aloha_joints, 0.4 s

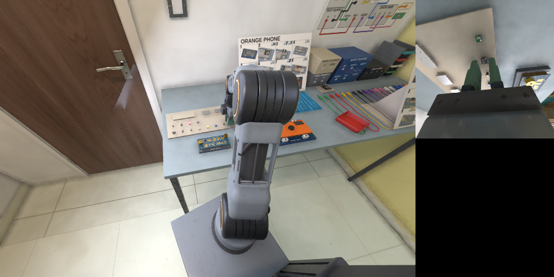R joints 29 17 106 0 57 75, 433 -208 31, 0 0 -100, -97 24 0, 19. Torso joints 372. Base. Head -27 51. Camera 8 131 545, 56 -29 -77, -46 -89 0
[0.508, 0.300, 1.854, -0.002, 0.990, 1.307, 0.20, 0.372, 0.000, 0.000, 0.000, -0.478, 0.882]

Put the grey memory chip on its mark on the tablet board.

[0.508, 0.307, 1.861, -0.001, 0.975, 1.307, 0.20, 0.372, 0.000, 0.000, 0.000, -0.476, 0.880]
